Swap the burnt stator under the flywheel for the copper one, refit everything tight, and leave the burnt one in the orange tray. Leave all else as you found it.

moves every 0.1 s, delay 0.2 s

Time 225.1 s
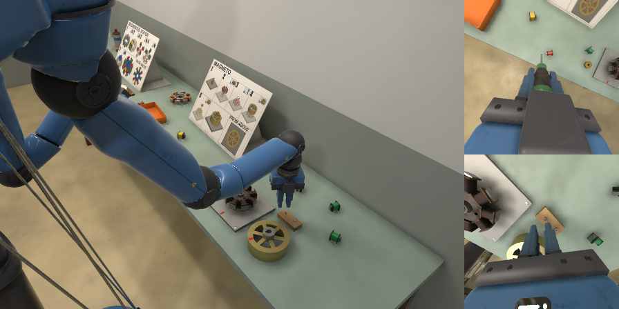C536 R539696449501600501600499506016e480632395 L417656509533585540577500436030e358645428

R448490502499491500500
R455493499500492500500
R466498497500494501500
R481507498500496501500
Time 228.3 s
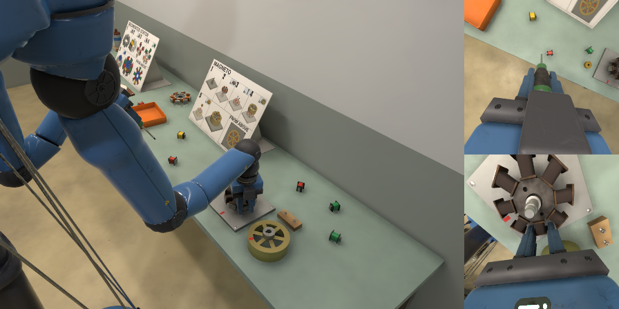C536 R511705450500600500597500523026e462641386 L416656509534585540577500436030e358645427

R500455500
R498454501
R494462504501499500500
R482477511500495500500
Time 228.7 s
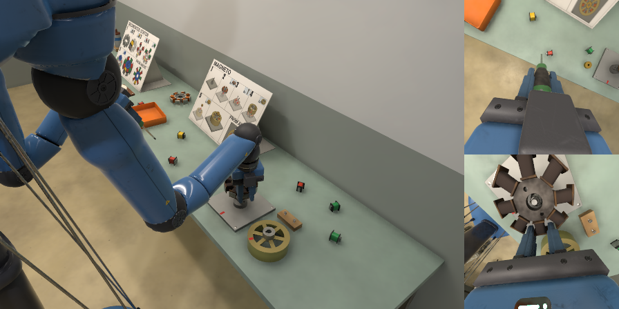C536 R510690450501600500597499524026e462641386 L417656509533585540577500436030e358645428

R469490517500492501500
R458496521501489501500
R453499521501488500500
R460503516501490500500
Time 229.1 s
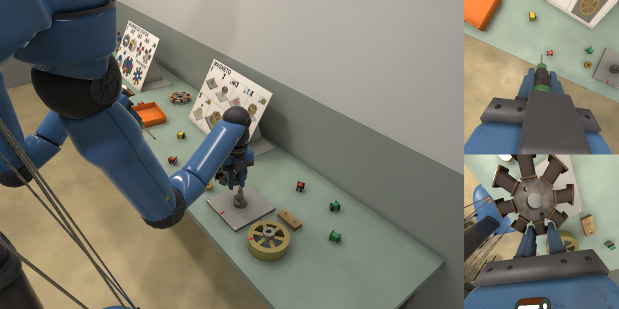C536 R501682455500600499595500532026e460640389 L417656509533585540577500436030e358645428

R473506510502493501500
R487511505502496501500
R496515501
R500509500
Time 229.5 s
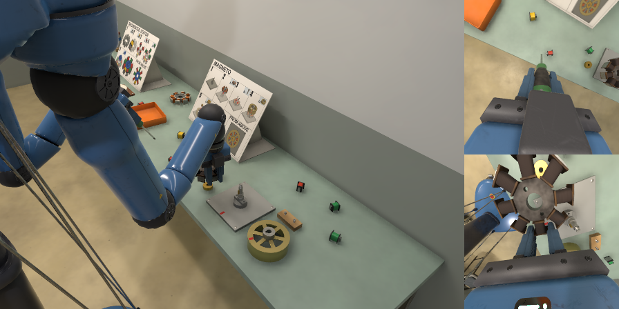C536 R485685461501600499589499545026e455641389 L416656509534585540577500436030e358645428

R500501500
hold
hold
hold
